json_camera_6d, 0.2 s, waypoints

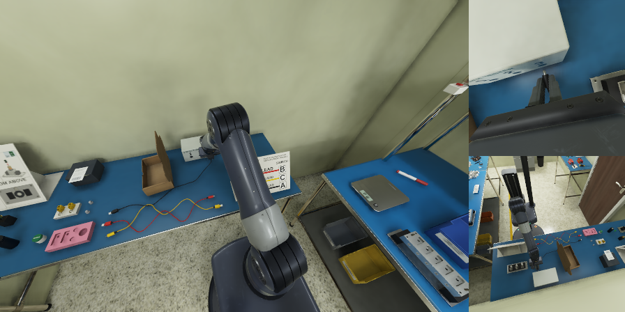R -146 3 941, -12 32 94, 96 -20 19, 11. Base. Camera 737, 0 -68 -74
{"arm": {"position": [-0.146, 0.003, 0.941], "rotation": [-0.250, -0.925, 0.285, 0.961, -0.201, 0.188], "gripper": 0.011}, "base": [0.000, 0.000, 0.000]}

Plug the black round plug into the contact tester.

{"arm": {"position": [-0.148, -0.004, 0.947], "rotation": [-0.246, -0.925, 0.288, 0.962, -0.198, 0.185], "gripper": 0.001}, "base": [0.000, 0.000, -0.001]}
